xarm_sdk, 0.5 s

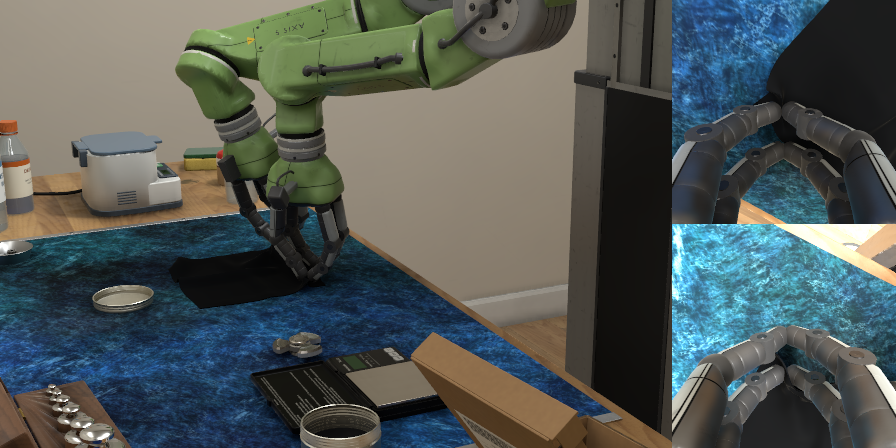R 268 -341 36, -36 -1 -93, -40 91 15, 0, tips 18 -3 147, 18 7 148, -18 8 149, -18 -7 148. L 275 -210 22, -8 -9 -99, 71 -71 0, 0, tips 19 5 147, 18 -10 147, -18 -5 147, -18 5 147. Camera 707 982 439, -35 -90 -28, -93 37 -2
right.set_servo_cartesian([267.9, -341.2, 35.8, 171.1, -19.4, -153.4])
right.set_gripper_position(0)
right.move_thumb(18.4, -2.7, 147.5)
right.move_index(18.4, 7.2, 147.8)
right.move_middle(-18.4, 7.8, 148.5)
right.move_ring(-18.4, -6.6, 148.3)
left.set_servo_cartesian([275.2, -210.5, 21.5, 179.9, 7.0, 45.1])
left.set_gripper_position(0)
left.move_thumb(18.8, 5.3, 147.3)
left.move_index(18.4, -10.0, 146.8)
left.move_middle(-18.4, -4.9, 147.3)
left.move_ring(-18.4, 5.1, 147.3)

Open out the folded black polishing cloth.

right.set_servo_cartesian([266.7, -343.3, 32.6, 171.1, -19.4, -153.4])
right.set_gripper_position(104)
right.move_thumb(18.4, -20.8, 146.2)
right.move_index(18.4, 20.3, 146.7)
right.move_middle(-18.4, 20.0, 146.4)
right.move_ring(-18.4, -20.6, 146.2)
left.set_servo_cartesian([272.1, -210.1, 17.9, 179.9, 7.0, 45.1])
left.set_gripper_position(109)
left.move_thumb(18.8, 20.4, 146.3)
left.move_index(18.4, -21.0, 146.8)
left.move_middle(-18.4, -20.0, 146.3)
left.move_ring(-18.4, 20.3, 146.3)
